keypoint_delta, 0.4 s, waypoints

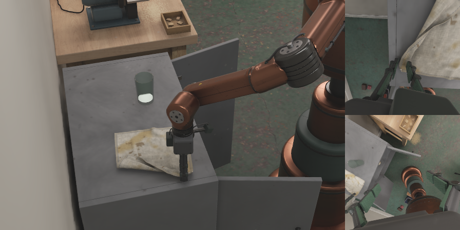R 165 851 1800, 0 100 0, 53 0 85, 138. L 4 1252 1130, 0 100 0, -1 0 100, 28. Camera 2177, -2 67 75, 100 3 0

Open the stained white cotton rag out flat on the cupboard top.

R500500500 L500506500
